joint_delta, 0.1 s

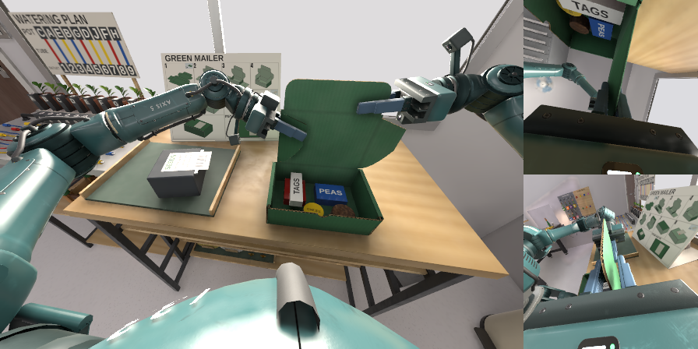R joints 67 51 -45 90 141 -69 124, 492 -139 233, 0 98 -18, 100 0 -2, 24. L joints 84 37 -75 94 -51 49 -45, 484 -26 163, -2 -91 -41, 100 -1 -2, 10. Torso joints 257. Base. Head 8 43. Camera 111 12 371, 72 10 -68, 14 -99 0

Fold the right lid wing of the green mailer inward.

R499501501500500500500500 L501500499501499499502490 B500500500 E499500
